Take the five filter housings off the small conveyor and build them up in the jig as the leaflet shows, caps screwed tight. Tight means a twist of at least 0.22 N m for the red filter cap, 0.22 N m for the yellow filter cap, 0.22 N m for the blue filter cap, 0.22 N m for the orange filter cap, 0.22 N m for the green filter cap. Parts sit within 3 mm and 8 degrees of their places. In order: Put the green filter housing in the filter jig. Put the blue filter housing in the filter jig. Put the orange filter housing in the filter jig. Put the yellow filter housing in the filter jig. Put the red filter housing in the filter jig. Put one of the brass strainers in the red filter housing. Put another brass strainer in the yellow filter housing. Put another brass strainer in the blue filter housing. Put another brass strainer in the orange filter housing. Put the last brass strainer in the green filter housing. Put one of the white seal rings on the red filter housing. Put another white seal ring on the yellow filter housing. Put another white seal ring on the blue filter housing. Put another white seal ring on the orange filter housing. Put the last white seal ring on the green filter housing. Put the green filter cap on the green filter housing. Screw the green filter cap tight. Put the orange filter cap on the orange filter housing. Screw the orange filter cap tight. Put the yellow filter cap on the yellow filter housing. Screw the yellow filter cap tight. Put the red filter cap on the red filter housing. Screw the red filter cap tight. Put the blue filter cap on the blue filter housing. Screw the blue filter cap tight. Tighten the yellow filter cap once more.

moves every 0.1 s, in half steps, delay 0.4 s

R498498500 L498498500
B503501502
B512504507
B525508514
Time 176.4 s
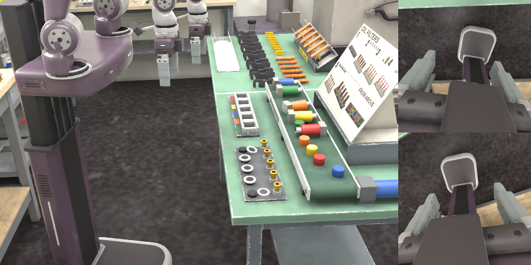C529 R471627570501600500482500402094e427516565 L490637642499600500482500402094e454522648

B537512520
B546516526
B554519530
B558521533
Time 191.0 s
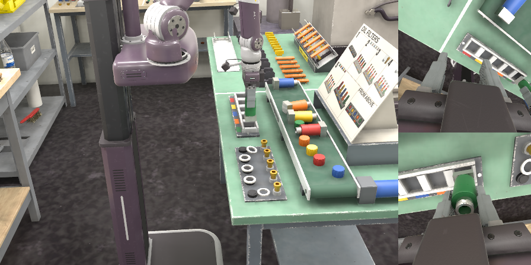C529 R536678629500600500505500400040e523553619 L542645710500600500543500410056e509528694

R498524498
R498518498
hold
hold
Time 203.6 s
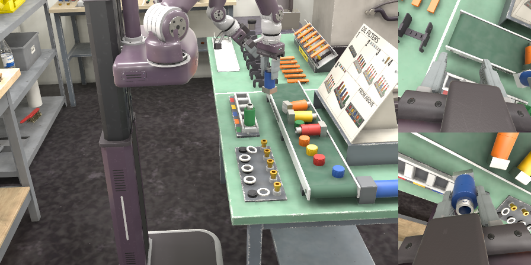C529 R549663655501600500545499411040e518550626 L541651704549585518537499407056e505532690

R477544507500520500500 L458480575475472533500
R490524501 L475488539487484520500
R496506497 L488494513
R499498496502500500500
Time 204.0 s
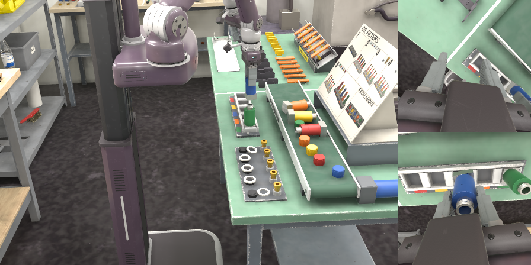C529 R537672661500600500509500400040e513556633 L531647723512599508560499420056e500528702

hold
hold
R498496500
hold
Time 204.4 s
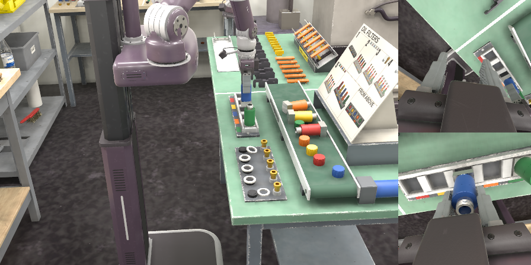C529 R535677662500600500504500400040e513559635 L527645731500600500568500427056e500529705

R498494500
hold
hold
hold
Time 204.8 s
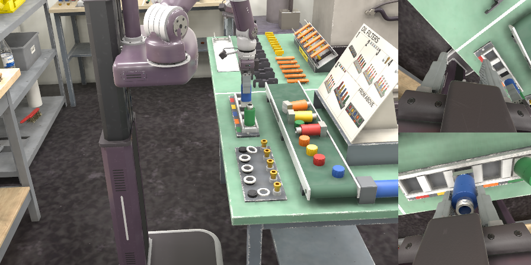C529 R535677662500600500504500400040e513559635 L527645731500600500568500427056e500529705

hold
R496506499
R494516499
R494530499
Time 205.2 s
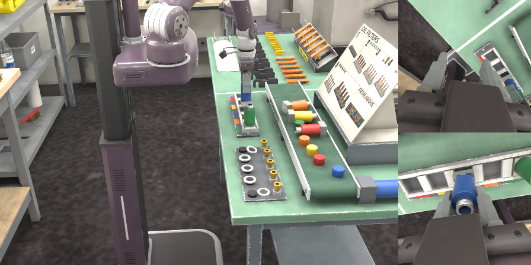C529 R535677662500600500504500400040e513559635 L527645731500600500568500427056e500529705

R496536499
R498534498500502500500
R498526498
R498514498
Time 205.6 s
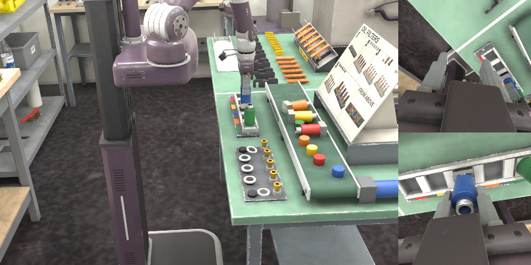C529 R534681662500600500504500400040e514562636 L527645731500600500568500427056e500529705

hold
hold
hold
R498502498500500500517
